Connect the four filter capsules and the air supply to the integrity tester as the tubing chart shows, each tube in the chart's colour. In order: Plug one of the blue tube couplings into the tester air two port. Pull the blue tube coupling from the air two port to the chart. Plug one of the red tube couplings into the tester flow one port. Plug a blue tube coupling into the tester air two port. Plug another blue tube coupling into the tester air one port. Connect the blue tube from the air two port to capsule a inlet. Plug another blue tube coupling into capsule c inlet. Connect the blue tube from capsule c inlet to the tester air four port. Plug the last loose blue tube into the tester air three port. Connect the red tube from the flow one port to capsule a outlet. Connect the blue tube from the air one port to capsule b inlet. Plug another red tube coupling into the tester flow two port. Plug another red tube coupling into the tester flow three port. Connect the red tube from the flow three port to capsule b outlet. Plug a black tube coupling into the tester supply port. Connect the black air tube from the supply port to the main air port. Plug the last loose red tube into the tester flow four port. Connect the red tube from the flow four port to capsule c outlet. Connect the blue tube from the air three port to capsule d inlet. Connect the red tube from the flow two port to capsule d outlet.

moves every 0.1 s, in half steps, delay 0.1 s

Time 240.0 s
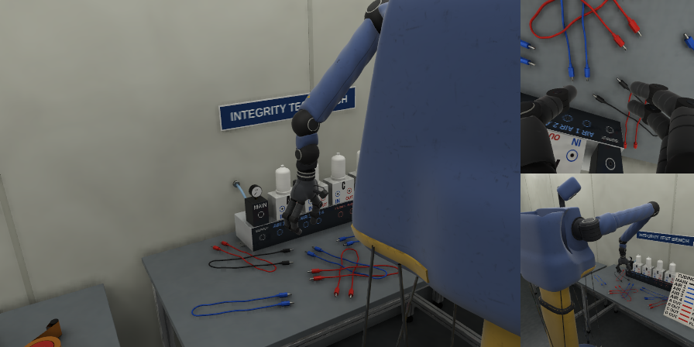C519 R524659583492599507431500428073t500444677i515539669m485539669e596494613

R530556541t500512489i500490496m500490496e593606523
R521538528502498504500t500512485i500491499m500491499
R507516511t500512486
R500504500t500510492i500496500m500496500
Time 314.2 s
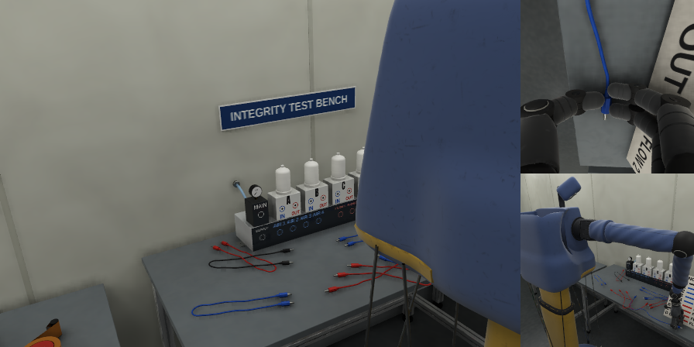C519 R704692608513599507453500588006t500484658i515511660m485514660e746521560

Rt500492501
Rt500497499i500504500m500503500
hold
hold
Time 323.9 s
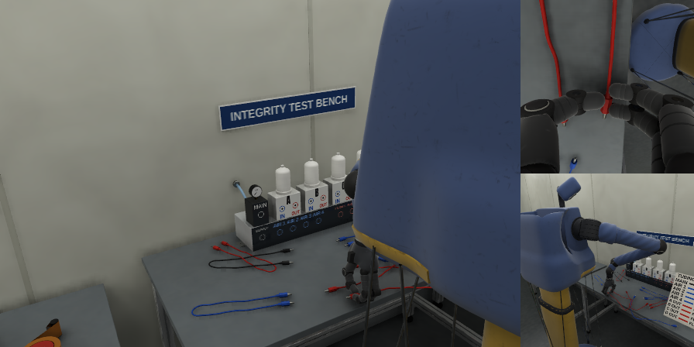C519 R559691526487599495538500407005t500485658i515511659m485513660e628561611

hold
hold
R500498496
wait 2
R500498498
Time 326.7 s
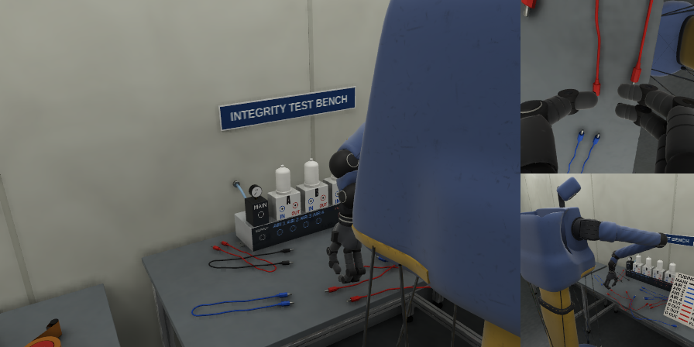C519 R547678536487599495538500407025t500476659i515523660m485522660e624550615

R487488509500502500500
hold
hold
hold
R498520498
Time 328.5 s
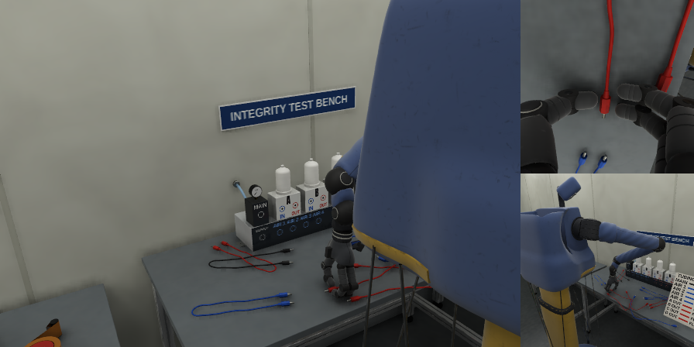C519 R544693538487599495537500407023t500477659i515522659m485522660e623558612

Rt500503500i500497502m500495500
Rt500503500i500497502m500495500
Rt500503500i500497502m500495500
Rt500504500i500496501m500495500
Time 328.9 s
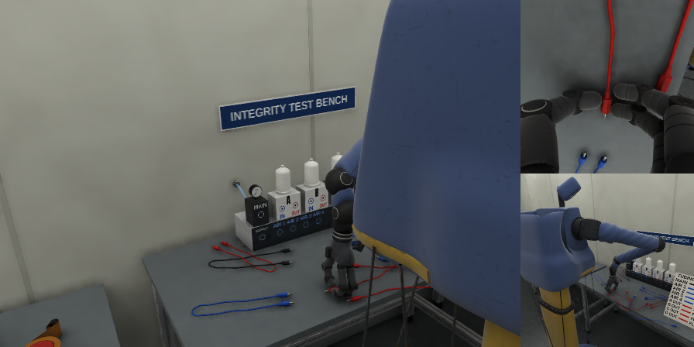C519 R544693538487599495537500407012t500482659i515517659m485515660e623558612

Rt500499500i500496501m500500499
Ri500496501
Rt500503498i500499500m500496498
Rt500511494i500494497m500490496
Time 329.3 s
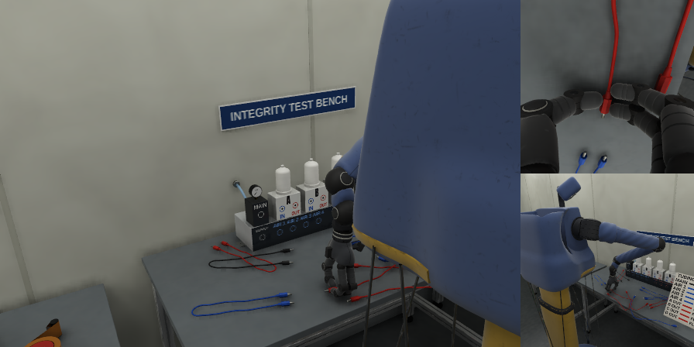C519 R544693538487599495537500407009t500482659i515513659m485514660e623558612

Rt500518489i500490494m500485492
Rt500519488i500487493m500484491
Rm500484491
Rt500515491i500489495m500486493
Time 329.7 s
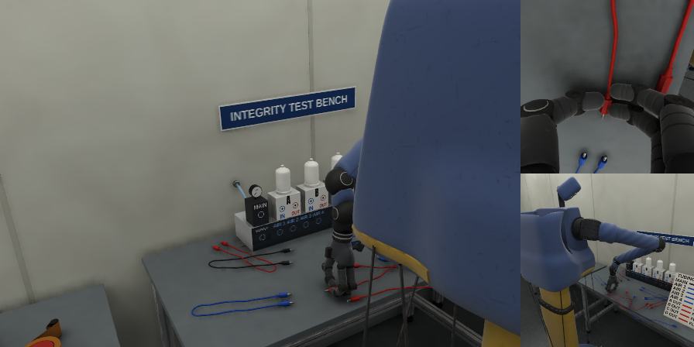C519 R544694538487599495537500407005t500485658i515512658m485512660e623558612

Rt500513492i500491496m500487494
hold
Rt500515491i500490495m500486493
Rt500517490i500488494m500484492
Rt500519488i500487493m500483491
hold
Ri500486493m500482490
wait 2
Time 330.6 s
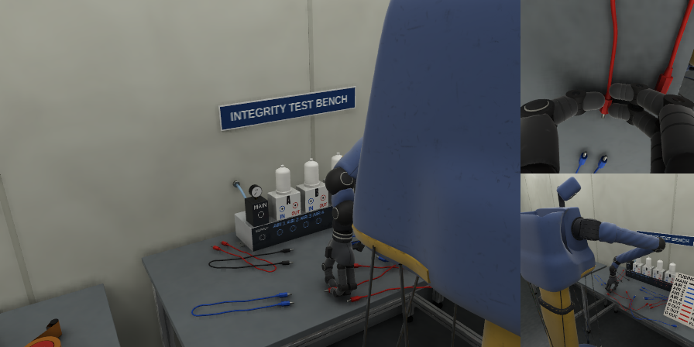C519 R544693538487599495537500407004t500485658i515512659m485512660e623558612

R498472502
R499440510502504500500
R498414538502516500500t500517489i500488493m500483491e524434520
R498404566500530498500t500519487i500486492m500482490e538418522
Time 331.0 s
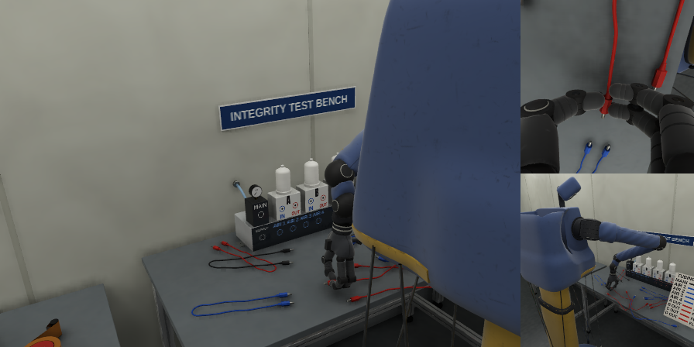C519 R544686540487599496535500406004t500485658i515512659m485512660e624555613

R499400591500538498500
R501408598500540498500
R510422608500542496500
R519436615500544496500e575440505
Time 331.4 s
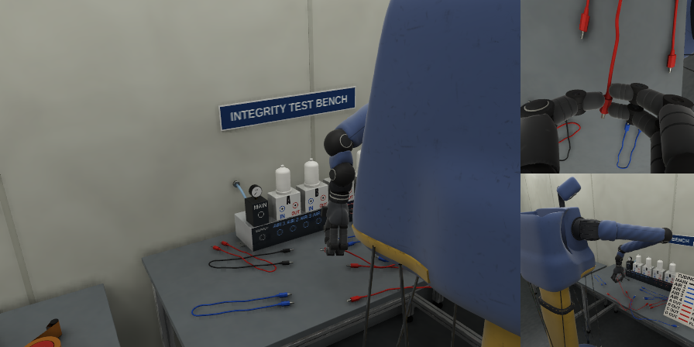C519 R544665563487599499504500400004t500485658i515511659m485512660e638535617

R533458619502544498500e586452500
R544474622502542498500e590466494
R556494621500538498500e593484487
R560506621500534498500t500516490i500489494m500484492e585494484
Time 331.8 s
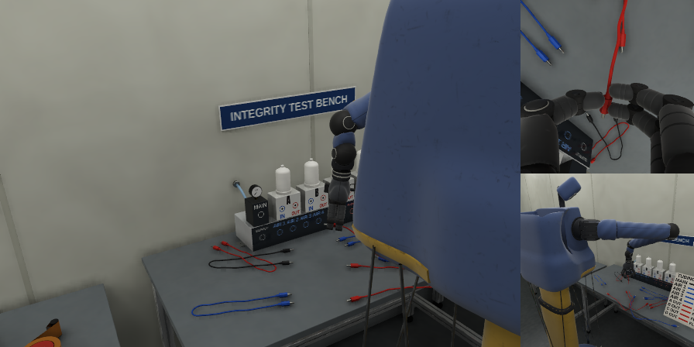C519 R551659585488599502477500403004t500485658i515511659m485512660e651528617

R563516617502536498500t500514492i500491495m500486493e581498484
R563520615502540500500e571498483
R563532611502546500500
R562542607502552498500t500516490i500489494m500485492
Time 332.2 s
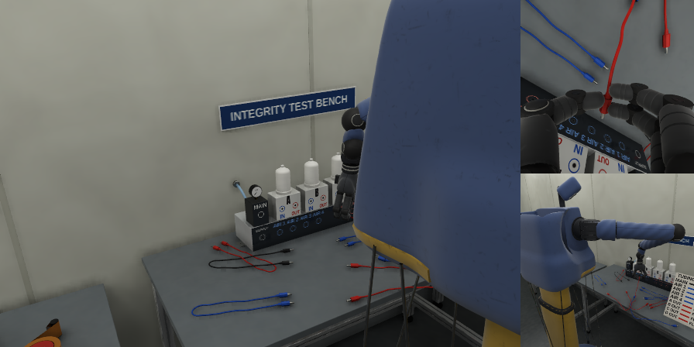C519 R565663610490599505451499413005t500485659i515511659m485512661e667527614

R555550597502556498500t500518488i500487493m500483490
R544552588502554498500t500520487i500486492m500482489e506524495
R521548572502538500500
R500538560502522500500
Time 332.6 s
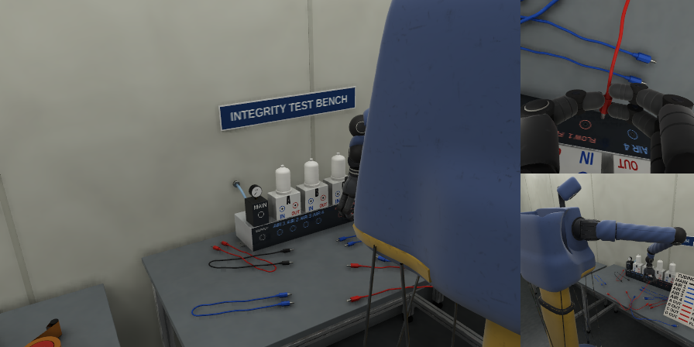C519 R576674631494600508422500437004t500485659i515511659m485512661e672531612

R486530547502510500500
R483520538502504500500
R490510517t500518488i500488493m500483490
Rt500515491i500490495m500486493
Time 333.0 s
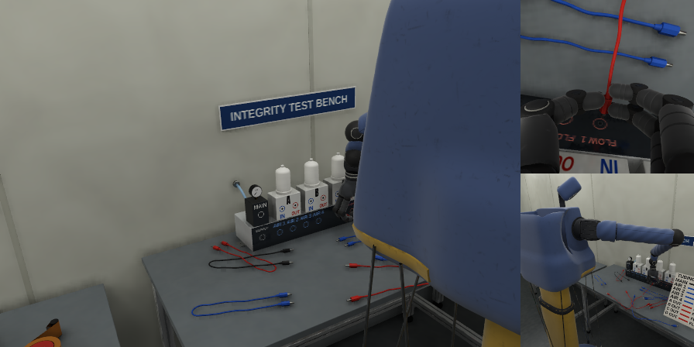C519 R574681641495600508418500443004t500485659i515511659m485512661e667535613

R500496498t500514491
hold
hold
hold
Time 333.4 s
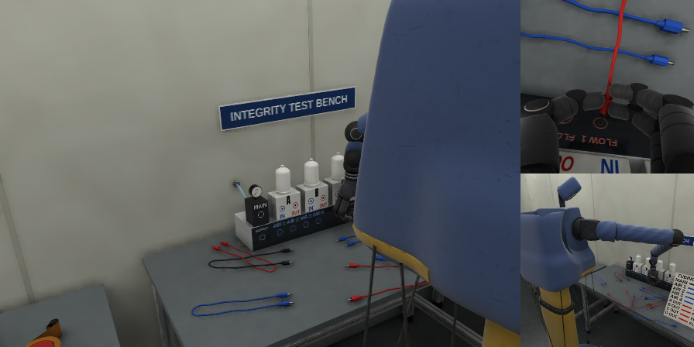C519 R573681641494599509418500443004t500485659i515511659m485512661e667536613

R495498507500498500500
R494498517500496500500
R494500517
R495502511
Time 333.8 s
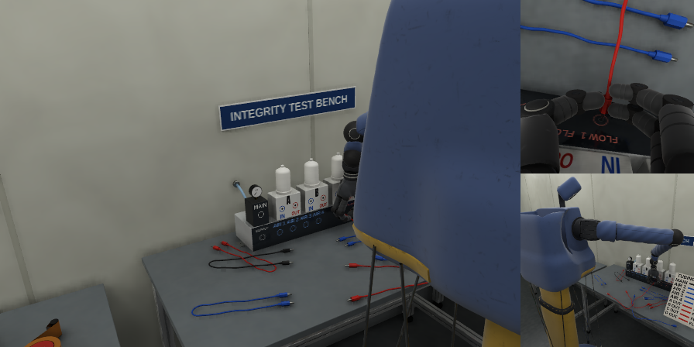C519 R572681644494599508419500441004t500485659i515511659m485512661e665536613

R494502505
R494500503
R496500502
R496500502
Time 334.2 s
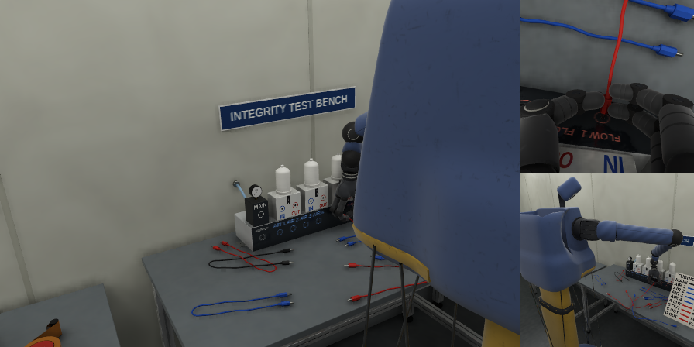C519 R572682645494599508419500441004t500485659i515511659m485512661e664537614

hold
R496496500
R496496502
R496494504
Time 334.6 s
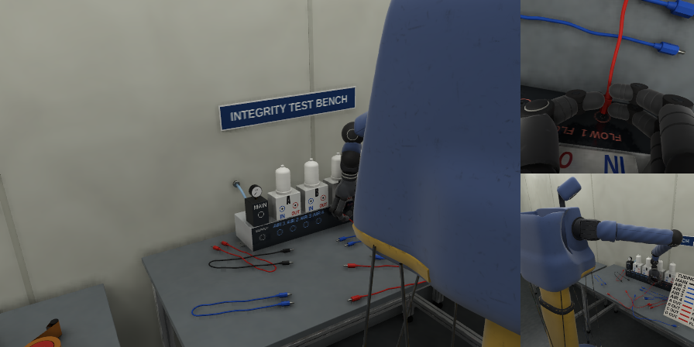C519 R571683646494599508419500441004t500485659i515511659m485512661e663537614

Rt500516490i500489494m500485492
Rt500518488i500487493m500483490
Rt500520487i500486492m500482489
R498496498
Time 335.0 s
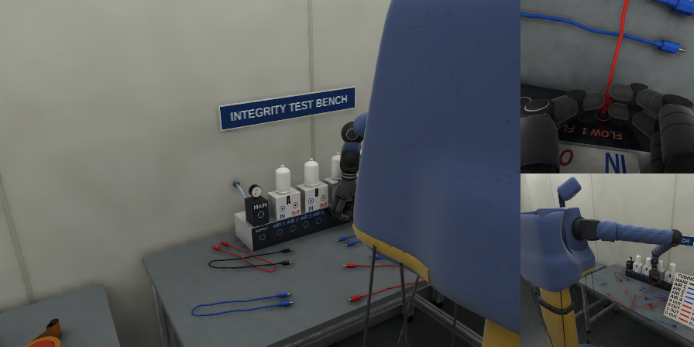C519 R571682647494599508419500441004t500485659i515511659m485512661e663537614

hold
R496496502m500481489
R495496507
R493496509
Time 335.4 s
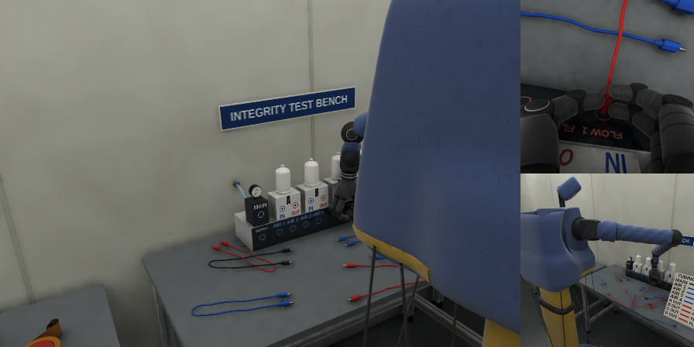C519 R571682647494599508419500441004t500485659i515511659m485512661e663537614

R491494513
R489494515e482500504
R489494515e482500504
Re488498503
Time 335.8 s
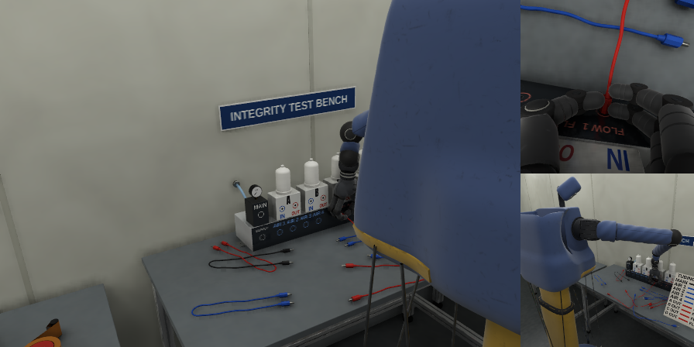C519 R570683648495600508419500441004t500485659i515511659m485512661e661537614

R491494511
hold
hold
hold
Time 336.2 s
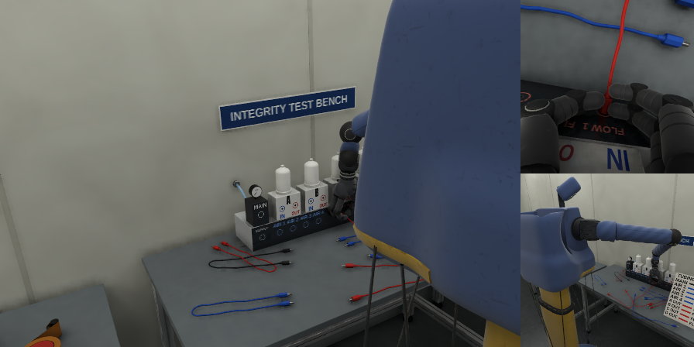C519 R570683648495600508419500441004t500485659i515511659m485512661e660537614

R496494500
R501494492
R503496490
hold
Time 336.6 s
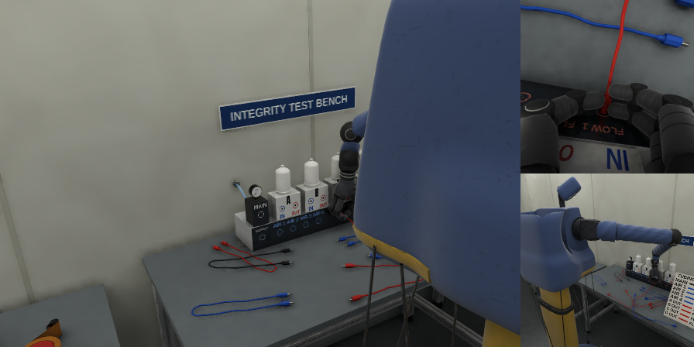C519 R570682648494599509419500441004t500485659i515511659m485512661e661536614

hold
hold
R501496494m500482489
R499496494t500513490i500492495m500489492
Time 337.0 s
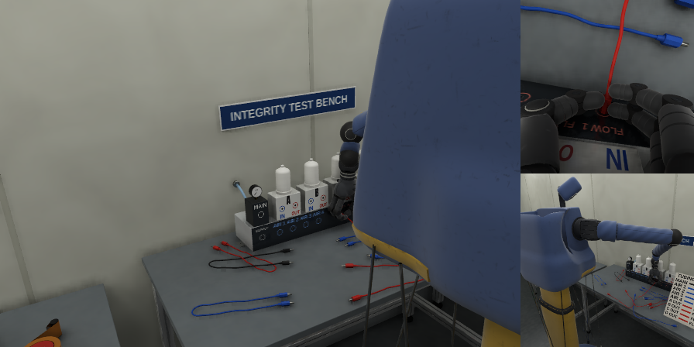C519 R570682648494599508419500441004t500485660i515511659m485512661e662536614

Rt500502497i500502499m500500497
Rt500494499i500509501m500508499
Rt500494499i500510501m500509499
R502496496t500493500m500509500
Rt500497500i500503500m500504500
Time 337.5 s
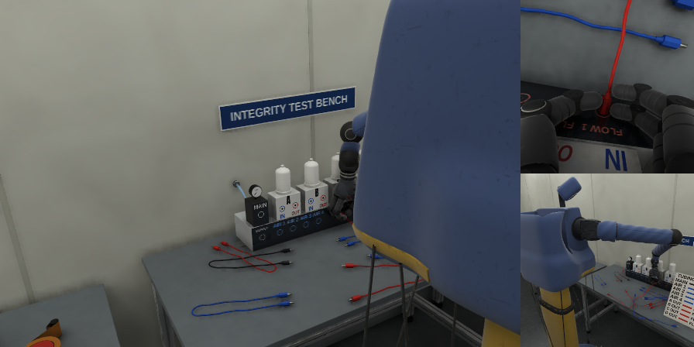C519 R570682648494599508419500441014t500481658i515517660m485517660e661536614

Rm500501500
R500494498t500498500i500502500m500501500
R503474492500498500500
R508454477
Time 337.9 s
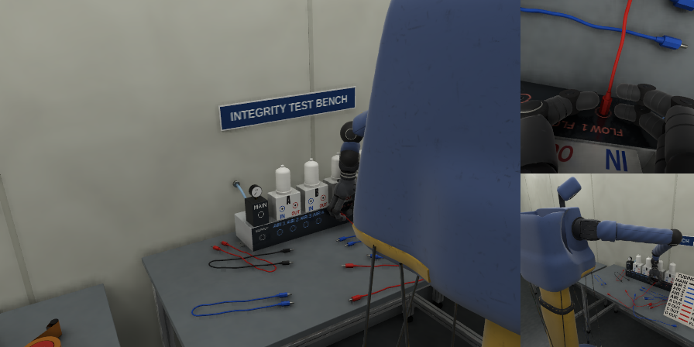C519 R570682648494599508419500441021t500477658i515521660m485521660e662536614

R517452444500490500500m500501500
R526462409500482500500e547480489
R531482387502476500500e549486487
R531496379500474502500
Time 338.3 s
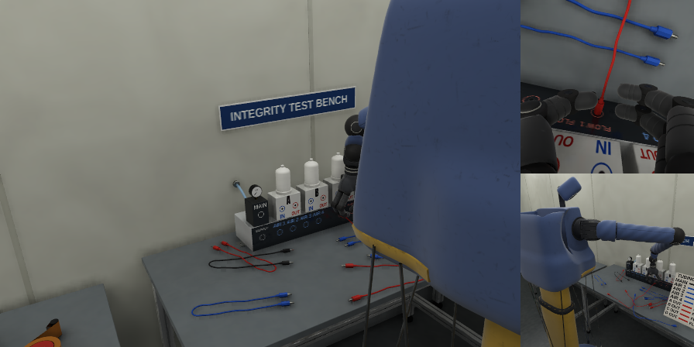C519 R574674638493599508423500436024t500476658i515522660m485522660e670532613

R531506377500474502500
R531504379500474500500
R531504379500472500500e539508484
R531504379500472502500e539504484
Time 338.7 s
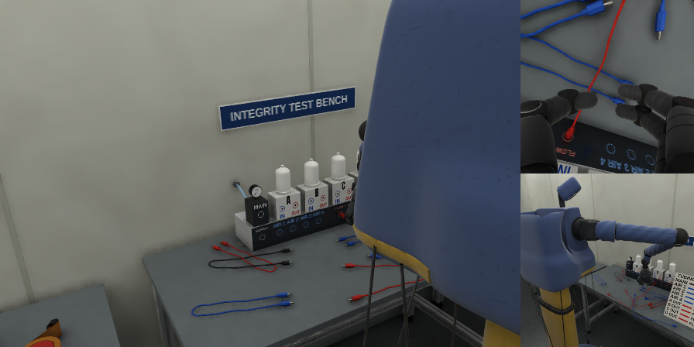C519 R580674613491599509437501423025t500476658i515522660m485522660e680532609

R529504387500476502500
R525502403498480502500
R519502426498484502500
R513500449500488500500
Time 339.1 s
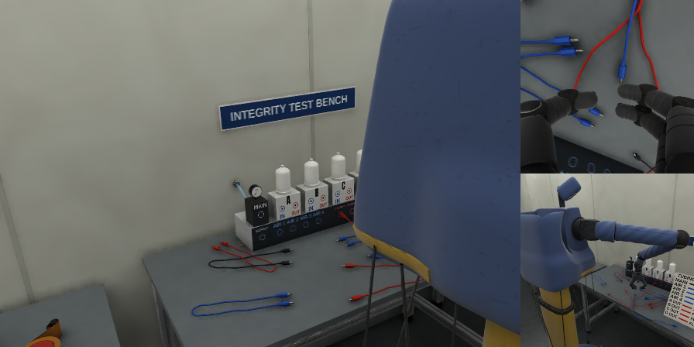C519 R586675590488599507451501413025t500476658i515523660m485523660e686534606

R506500473500494500500
R501498488
hold
hold
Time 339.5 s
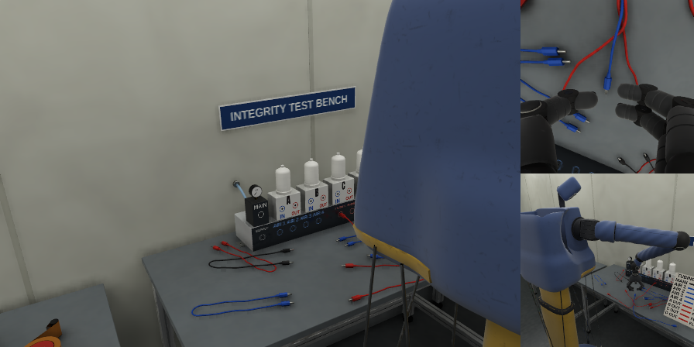C519 R588676583488599507456501410025t500476658i515523660m485523660e688535605

R498520496
R498542496500502500500e484516504
R497558494500504500500e480526504
R496558496
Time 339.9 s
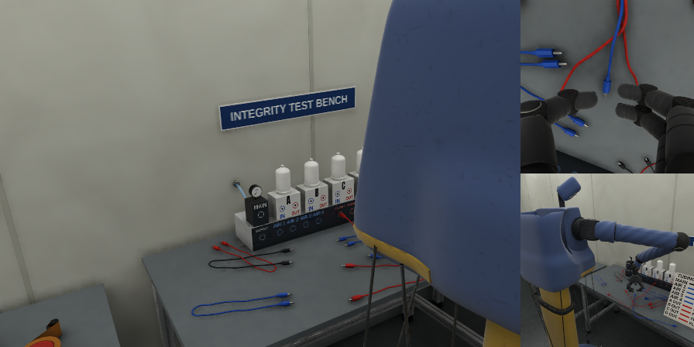C519 R588680583488599506456500410025t500476658i515523660m485523660e686537606

R497552494
R500536496
R500522496
R500514498
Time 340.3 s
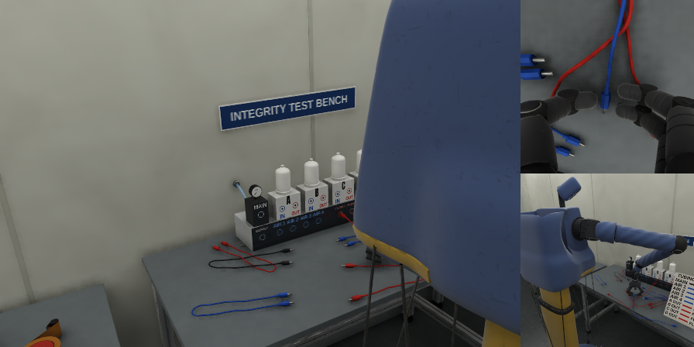C519 R587691583488599506455500411025t500476658i515523660m485523660e683543606

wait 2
R500500498
Ri500501502
Rt500505500i500497501m500496500
Rm500495500
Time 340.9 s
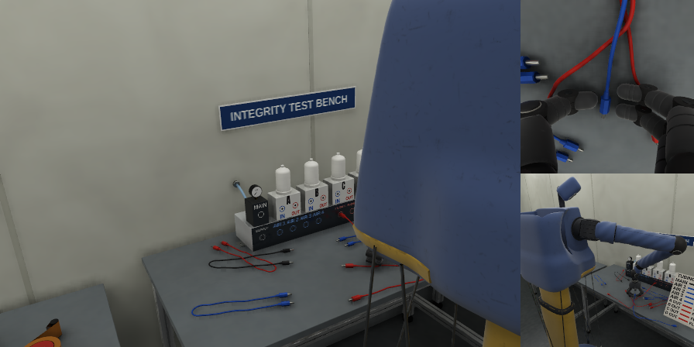C519 R587693583488599506455500411024t500476658i515522659m485523660e682544606

Rt500505500i500496501m500495500
Rt500503500i500497501m500495500
Rt500503500i500497501m500495500
Rt500503500i500497501m500495500
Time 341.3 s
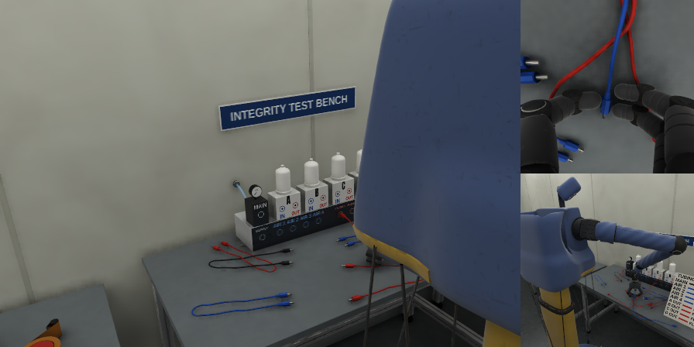C519 R587693583488599506455500411014t500481658i515518659m485517660e682544606

Rt500503500i500497501m500495500
Rt500498500i500497502m500501500
Rt500498500i500497502
Ri500496501m500501499
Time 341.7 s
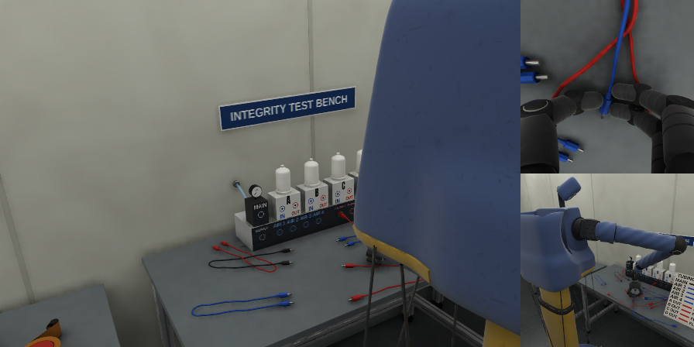C519 R587693583488599506455500411009t500483659i515514659m485514661e682544606

Ri500496501
Ri500496501
Ri500496501
Rt500508496i500497498m500495497
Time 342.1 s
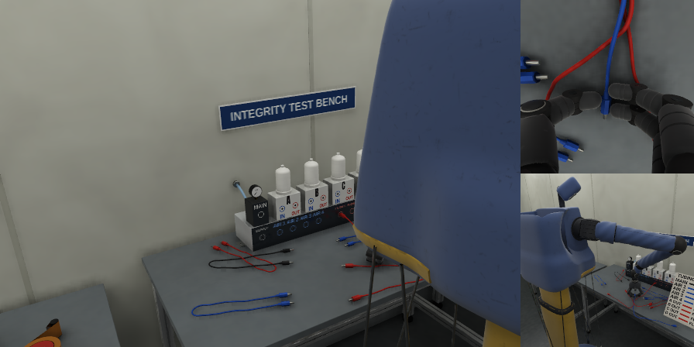C519 R587693583488599506455500411010t500481659i515510659m485515660e682544606

Rt500516492i500492495m500489495
Rt500521488i500487492m500484492
hold
hold
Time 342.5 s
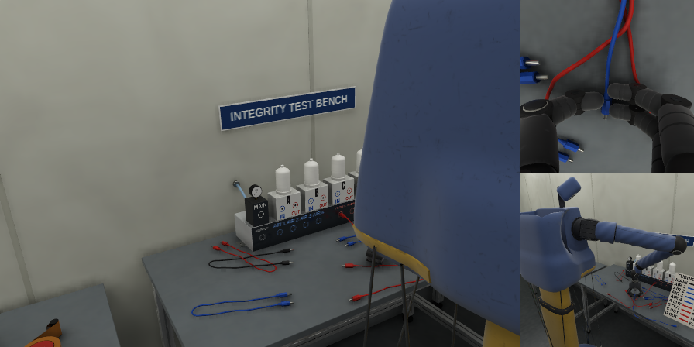C519 R587693583488599506455500411005t500484658i515509658m485514659e682544606

Rt500518489
hold
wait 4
R492472497
R482442496500498500500
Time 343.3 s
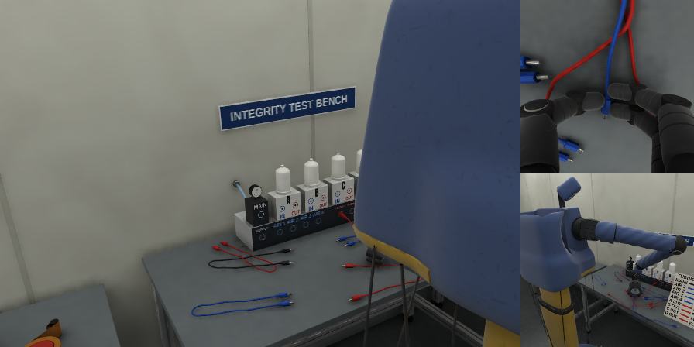C519 R587693583488599506455500411004t500485658i515510659m485514660e682544606

R461418496500496500500i500485491m500483491e487462513
R445408493500494500500e464458520
R429408493500494498500e446460527
R421416489500494498500e434466528
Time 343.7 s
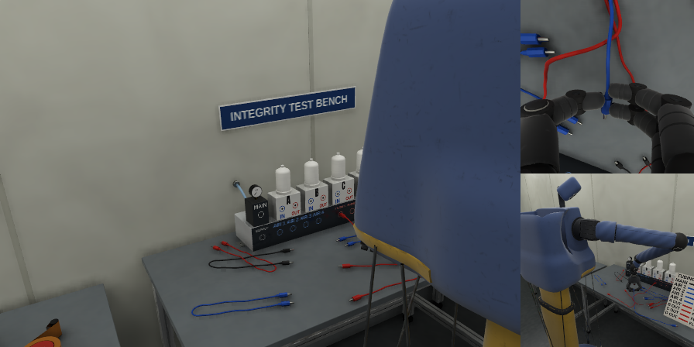C519 R580679582487599506457500410004t500485658i515510659m485513660e679538609

R414424482500494498500
R409428476500494498500
R409434470500494498500
R408438466500494498500e400476522
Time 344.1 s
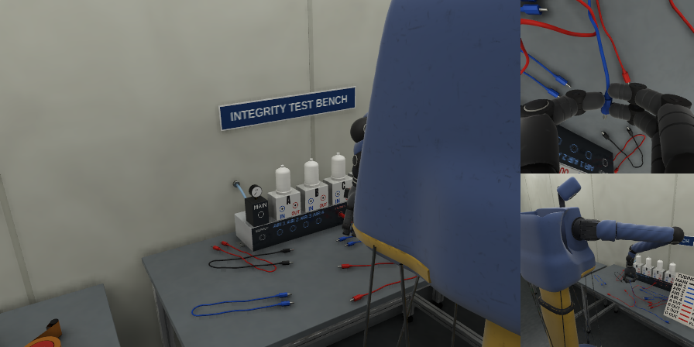C519 R563663579487599505461500408004t500485658i515510659m485513660e663532614

R408440463500494500500t500517489i500485492m500484491e399470518
R408440463500494500500t500514491i500488494m500487493e399468514
R410444460500494500500t500513492m500488494e400474507
R408444463500494500500e404474505
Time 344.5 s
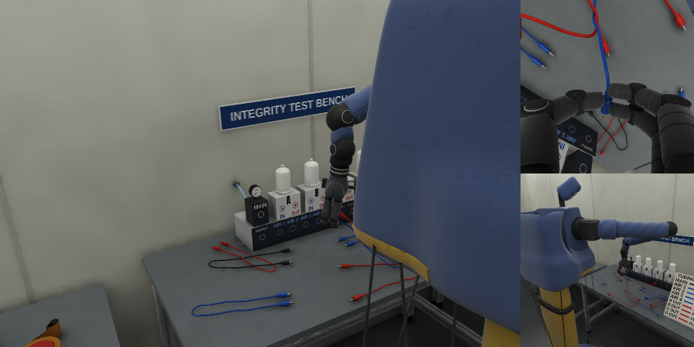C519 R544651573487599505465500406004t500485658i515510660m485513660e641525618

R408444461500494502500e405474499
R406446459500494504500e416476500
R408450459499494508500e429482495
R408450459497494510500
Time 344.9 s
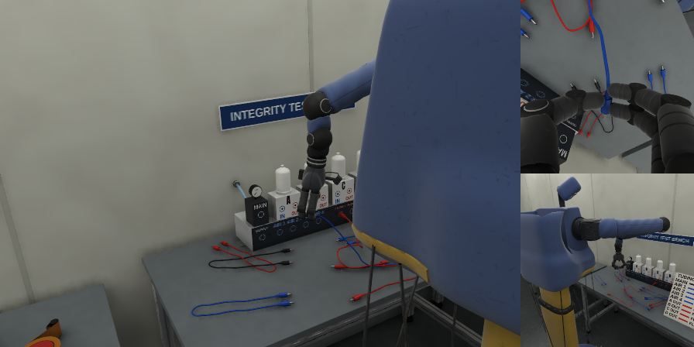C519 R525640565485599505469500405004t500485658i515510660m485513660e620520619

R408452459497494512500
R407456457497494512500
R405456455497494514500e447492491
R403456455497494514500e447490491
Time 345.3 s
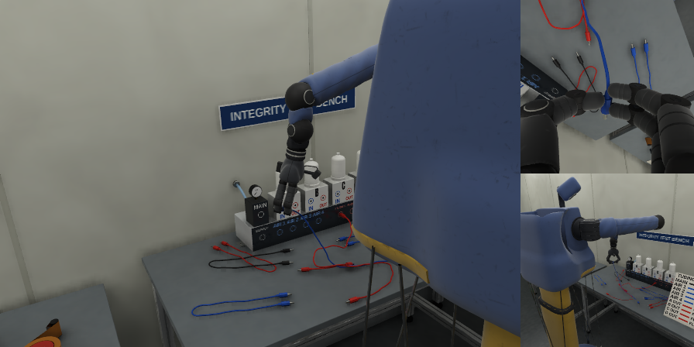C519 R505630557478597502473496404004t500485658i515510660m485513660e606517617

R407458457497494512500t500515491m500487493e447492491
R414460458497494512500t500514492
R431468466499496510500
R452476476499496508500t500515491
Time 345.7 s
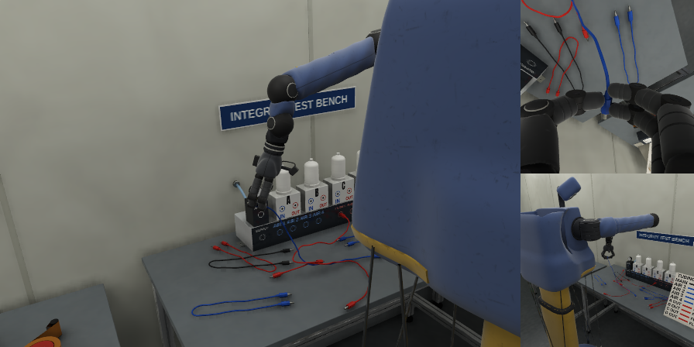C519 R486622548469595499478492403004t500485658i515510660m485513660e593515614

R475486486t500514492
hold
hold
hold
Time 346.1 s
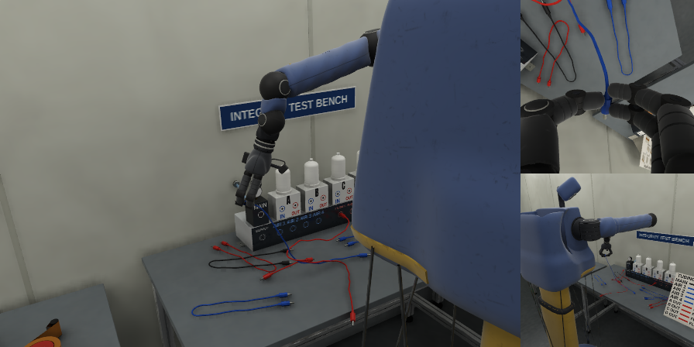C519 R479619545466594498480490402004t500485659i515510660m485513660e589515613

hold
hold
hold
hold
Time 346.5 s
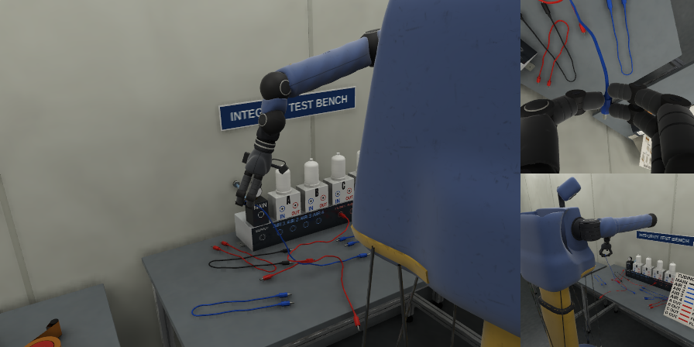C519 R479619545466594498480490402004t500485659i515510660m485513660e589515613

hold
hold
hold
R500498496
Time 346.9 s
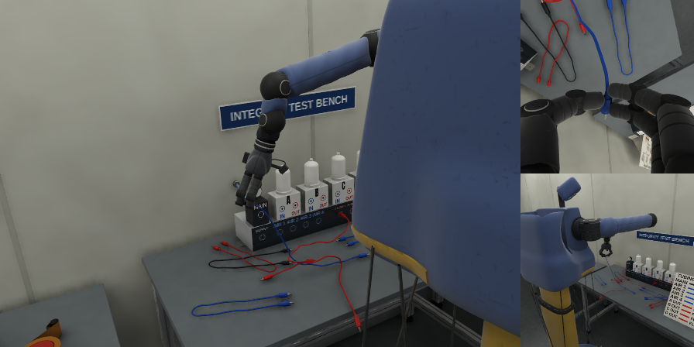C519 R479619545466594498480490402004t500485659i515510660m485513660e589515613

hold
hold
hold
hold
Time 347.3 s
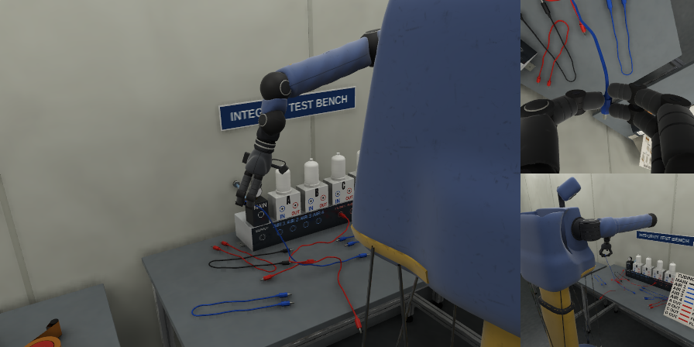C519 R479619545466594498480490402004t500485659i515510660m485513660e589515613

hold
hold
hold
hold
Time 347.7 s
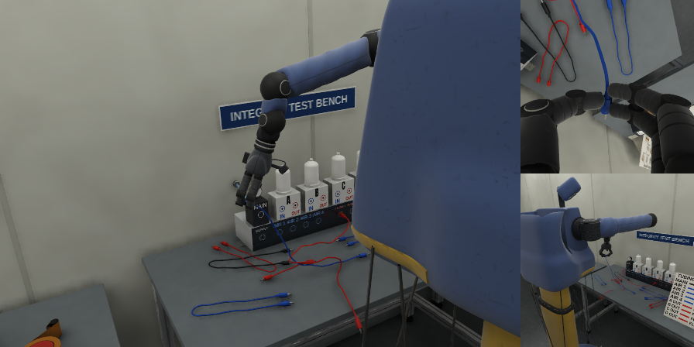C519 R479619545466594498480490402004t500485659i515510660m485513660e589515613

hold
hold
hold
hold
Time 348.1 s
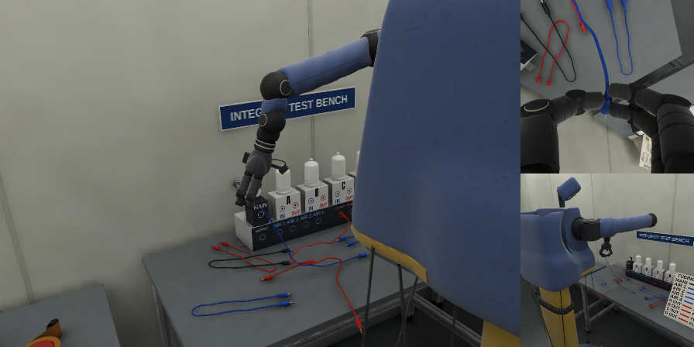C519 R479619545466594498480490402004t500485659i515510660m485513660e589515613

hold
hold
hold
hold
